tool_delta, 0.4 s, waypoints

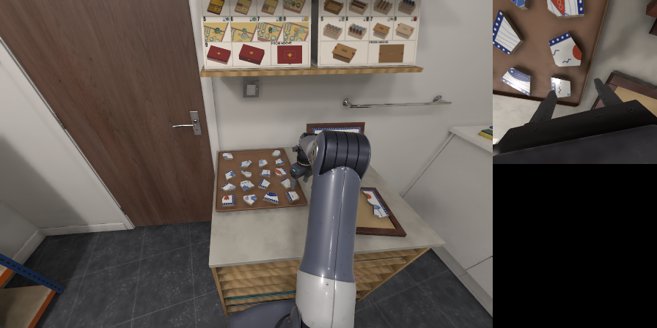R 245 600 595, 0 100 0, 84 0 55, 75. Base. Camera 1492, 0 63 77, 100 0 0

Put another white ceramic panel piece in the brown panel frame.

R551500515500500461500 B500500500
